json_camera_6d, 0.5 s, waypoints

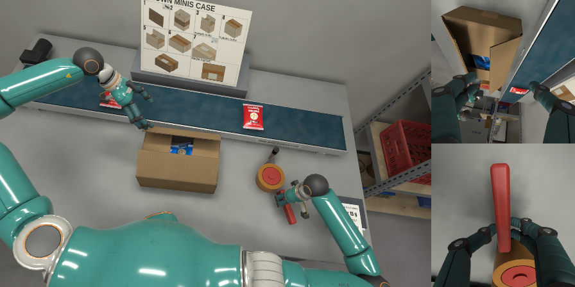R 268 220 974, -14 39 91, -96 16 -22, 17, tips 0 -17 145, 12 17 146, -12 17 146. L -220 -103 829, 45 46 77, -5 -84 53, 90, tips 0 54 146, 12 -53 147, -12 -52 147. Base. Camera 1745, 11 -46 -88
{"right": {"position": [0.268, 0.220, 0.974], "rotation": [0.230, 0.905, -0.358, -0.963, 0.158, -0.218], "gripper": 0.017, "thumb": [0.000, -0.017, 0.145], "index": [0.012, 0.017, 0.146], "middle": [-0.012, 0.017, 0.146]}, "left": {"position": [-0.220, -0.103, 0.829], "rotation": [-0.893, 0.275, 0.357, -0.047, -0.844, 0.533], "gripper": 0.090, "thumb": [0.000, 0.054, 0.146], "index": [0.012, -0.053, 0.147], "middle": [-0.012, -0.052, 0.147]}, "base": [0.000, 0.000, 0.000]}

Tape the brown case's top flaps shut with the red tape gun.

{"right": {"position": [0.265, 0.212, 0.953], "rotation": [-0.103, 0.899, -0.425, -0.940, -0.228, -0.253], "gripper": 0.001, "thumb": [0.000, 0.012, 0.129], "index": [0.012, -0.006, 0.136], "middle": [-0.012, -0.008, 0.134]}, "left": {"position": [-0.220, -0.102, 0.829], "rotation": [-0.893, 0.275, 0.357, -0.047, -0.845, 0.533], "gripper": 0.090, "thumb": [0.000, 0.054, 0.146], "index": [0.012, -0.053, 0.147], "middle": [-0.012, -0.053, 0.147]}, "base": [0.000, 0.000, 0.000]}
